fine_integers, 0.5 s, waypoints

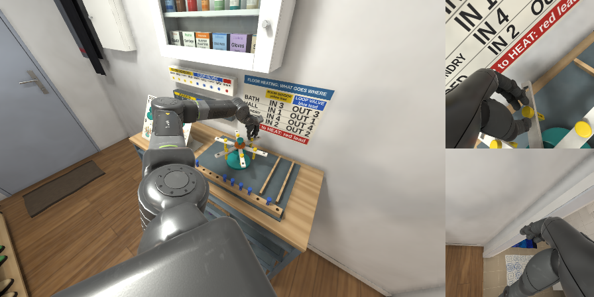R 541 -175 609, -1 0 -100, 100 0 -1, 96, tips 15 -12 123, 21 106 124, 4 106 125, -13 107 122, -28 104 102. L 455 611 157, 2 -4 -100, -94 -34 0, 18, tips 14 -29 125, 24 -62 126, 6 -62 125, -10 -43 56, -22 -42 51. Base. Head 65 40. Camera 28 80 638, 32 69 -65, 90 -43 0
54128,-17513,60889,-22157,-22202,71,9600,1496,-1195,12309,2111,10563,12424,395,10617,12531,-1254,10667,12163,-2815,10435,10223,45464,61110,15692,25587,-17858,519,1804,1389,-2868,12488,2450,-6156,12616,583,-6188,12525,-992,-4309,5613,-2175,-4171,5069,0,0,0,11305,7064

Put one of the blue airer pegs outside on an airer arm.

53967,-17587,60943,-22161,-22207,57,9600,1493,-1193,12310,2112,10562,12425,394,10616,12531,-1256,10666,12164,-2816,10434,10224,32884,62066,21088,29474,-10221,220,2816,1473,-2508,12475,2362,-6868,12566,585,-6891,12523,-985,-3952,6382,-2059,-3802,5792,-1,11,1,11300,7065
